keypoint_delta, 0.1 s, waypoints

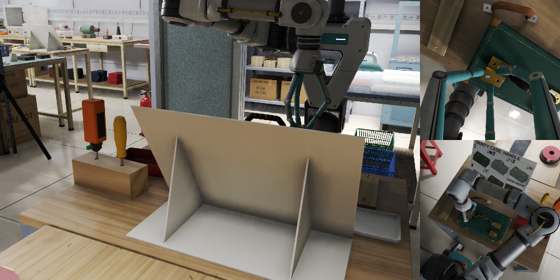R 252 297 1001, 0 100 0, -91 0 42, 28, tips 0 -20 198, 18 10 199, -18 11 199. Camera 1222, 0 32 95, 100 -1 0

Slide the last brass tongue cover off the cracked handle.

R513512524487500505514500493t500507498i483494495m516493495
